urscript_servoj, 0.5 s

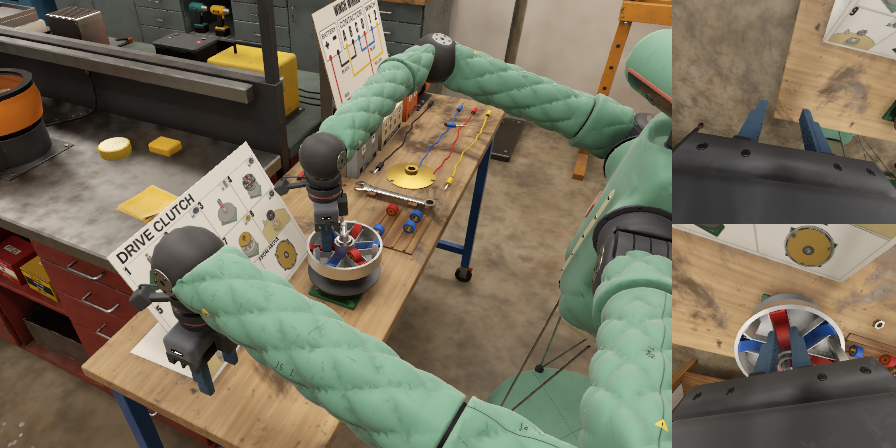R joints 108 -2 -94 87 -72 86 -123, 646 322 120, 0 0 -100, 51 -86 0, 17. L joints -1 104 12 97 105 -98 10, 612 724 198, 0 0 -100, 0 -100 0, 46. Torso joints 505. Base. Camera 253 1045 807, 36 -70 -61, -90 -44 -2
servoj([1.8844, -0.0409, -1.6473, 1.5146, -1.2555, 1.4958, -2.1437]) # right
rq_move(216) # right
servoj([-0.0226, 1.8205, 0.2039, 1.6942, 1.8367, -1.7043, 0.1726]) # left
rq_move(148) # left
set_torso([0.505])
set_base([0.000, 0.000, 0.0000])

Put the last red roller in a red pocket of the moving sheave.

servoj([1.8967, -0.0426, -1.6410, 1.5063, -1.2433, 1.5059, -2.1487]) # right
rq_move(181) # right
servoj([-0.0220, 1.8196, 0.2033, 1.6945, 1.8359, -1.7042, 0.1726]) # left
set_base([0.000, 0.000, -0.0004])
